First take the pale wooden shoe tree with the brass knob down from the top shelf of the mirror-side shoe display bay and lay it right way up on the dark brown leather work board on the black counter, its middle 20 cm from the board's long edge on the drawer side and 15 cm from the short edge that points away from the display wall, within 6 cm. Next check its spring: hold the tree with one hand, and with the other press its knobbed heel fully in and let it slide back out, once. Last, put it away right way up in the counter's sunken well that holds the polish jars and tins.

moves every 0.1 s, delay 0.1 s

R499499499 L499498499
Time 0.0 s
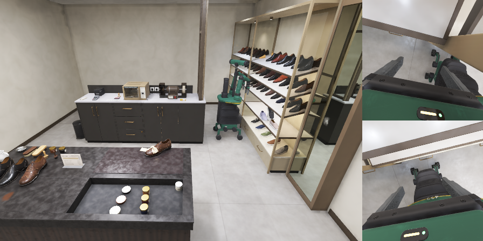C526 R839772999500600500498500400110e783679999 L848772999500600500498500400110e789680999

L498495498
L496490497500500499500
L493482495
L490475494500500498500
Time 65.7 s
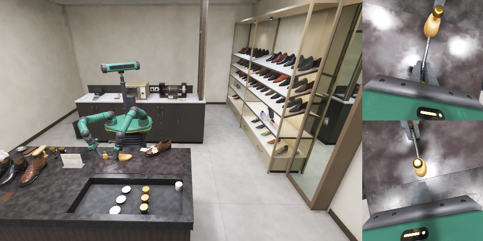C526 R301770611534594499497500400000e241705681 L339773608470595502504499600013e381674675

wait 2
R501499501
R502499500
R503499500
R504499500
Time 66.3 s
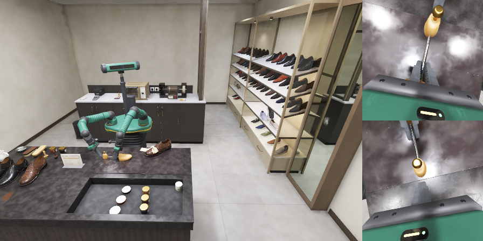C526 R301770610534594499497500400000e241705681 L339773608470595502504499600013e381674675

R505499500
R505499500
R505499500
R506498501
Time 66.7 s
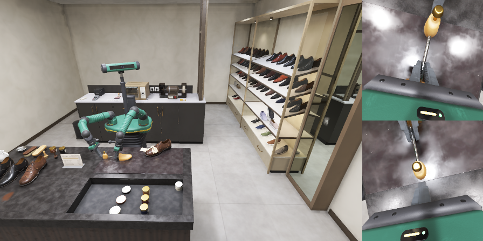C526 R302771610534594499497500400000e242705680 L339773608470595502504499600013e381674675

R506498501
R506498501
R506499501
R507498501
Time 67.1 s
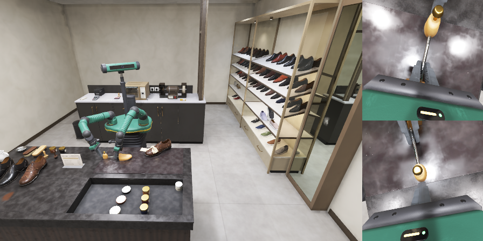C526 R304771610534594499497500400000e243705679 L339773608470595502504499600013e381674675

R508498501
R508499501500500499500
R508500501
R508500501
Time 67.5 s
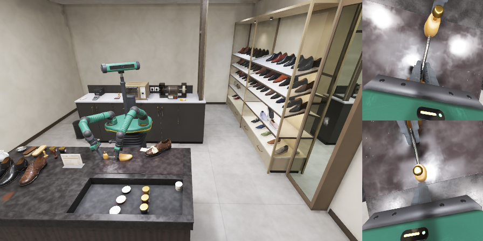C526 R305771610533594499496500400000e244704679 L340773608471596502504499600013e381674675

hold
R507499501
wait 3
R507499501
R508499502
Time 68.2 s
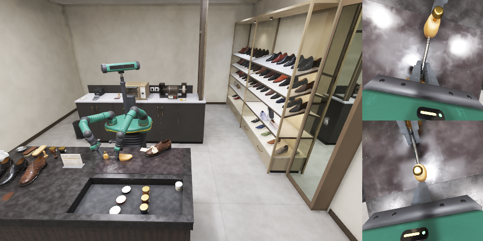C526 R306771610533594499496500400000e245704679 L340773608471596502503499600013e381674675

R509499502
R510499502
R510499502
R510499502
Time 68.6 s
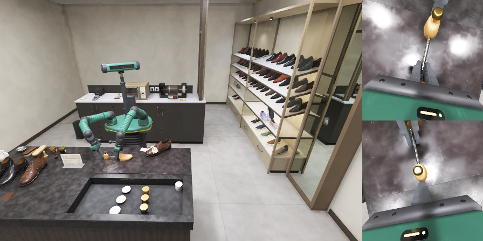C526 R307771610533594499496500400000e245704678 L340773608471596502504499600013e381674675

hold
hold
hold
R508499502
R510499502
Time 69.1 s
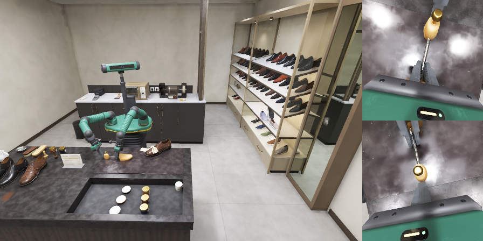C526 R307771610533594499496500400000e245704678 L341773608471596502504499600013e381674675

R511499502
R511499502
R512499502
R512499502
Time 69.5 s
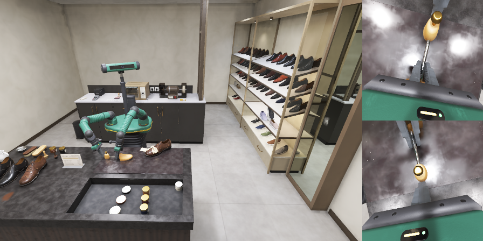C526 R309771610533594499496500400000e246704678 L341773608471596502503499600013e381674675

R511499502
R512499502e504507496
R512499502
R513499502
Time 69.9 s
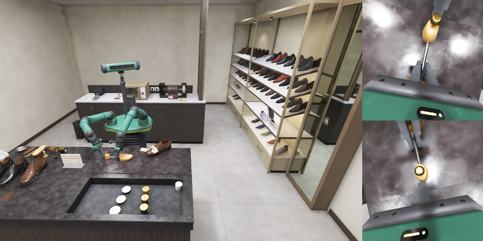C526 R310771610533595499496500400000e246704677 L341773608471596502503499600013e381674675

R513499502
R512499501
R511499501
hold
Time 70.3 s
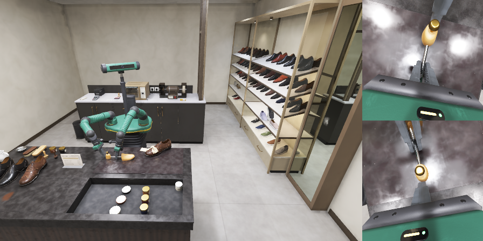C526 R312770610533594499496500400000e247704677 L340773608470596502504499600011e381674675

hold
R503499501
R501499501
R498499501
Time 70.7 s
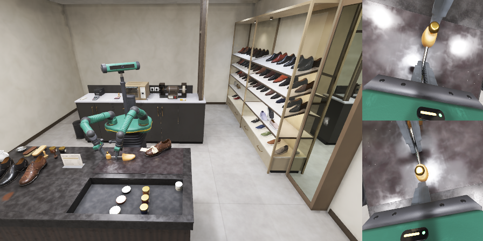C526 R313771610533594499497500400000e248705677 L340773608471596501503499600008e381674675

R496499502
R494500502 L496499502
R493499502 L496499501
R492499502 L494499502
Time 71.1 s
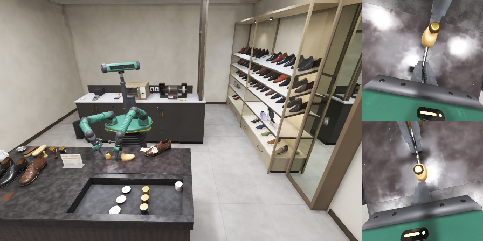C526 R310771610534594499497500400000e246705678 L339773608470595502504499600008e381674675

R490499502 L492499502
R489498502 L490499502
R490497502 L489499502
R490498501 L490499502
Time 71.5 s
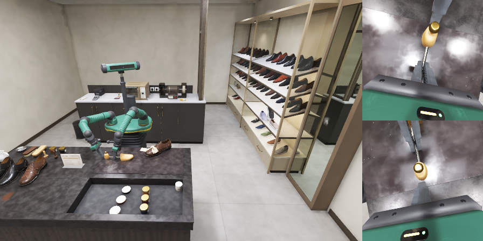C526 R306771610534594499497500400000e244705679 L335773608470595502504499600008e379675675

R491499501 L491499501
R493499501 L492498501
R495499501 L494498502500500500540
L497498502500500500540
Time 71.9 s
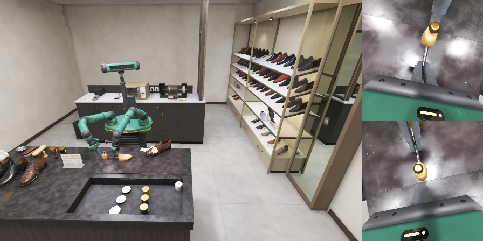C526 R302771610534594499497500400000e242705680 L331773608470595502504499600008e377675674

R500498502 L500498501500500500540
L501499501500500501540
L501499501500500501540
L502499501500500500540
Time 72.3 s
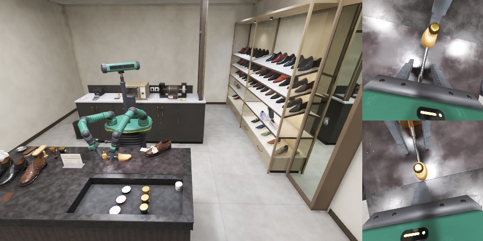C526 R302771611534594499497500400000e242705681 L330773609470595502504499600059e376675674

L501498501500500500538
hold
hold
hold
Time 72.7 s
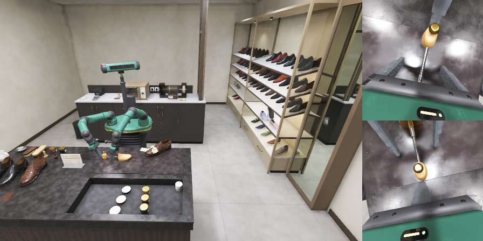C526 R302771611534594499497500400000e242705681 L330773608470595502504499600105e376675674

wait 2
L505497501500500499500
L509496501499500498500
L514494501499500496500
L519493501500500495500
L523493500500500495500
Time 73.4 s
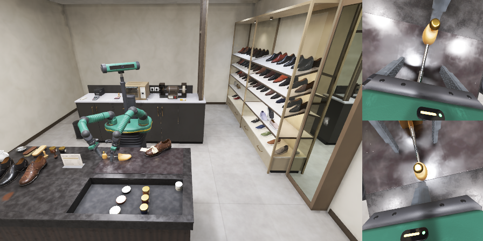C526 R302771611534594499497500400000e242705681 L334772608474597502504499600105e377674675

L526494499499500494500
L527494500499500493500
L526495500499500493500
L525496501499500493500
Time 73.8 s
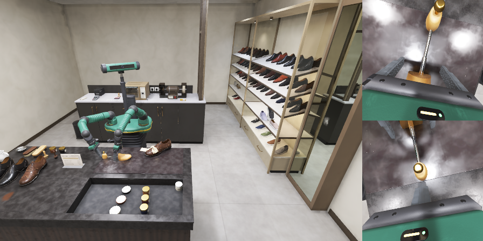C526 R302771611534594499497500400000e242705681 L345769608483598501504500600105e378671677

L525497501500500493500
L525498500500500493500
L525500500499500493500
L526502500499500493500
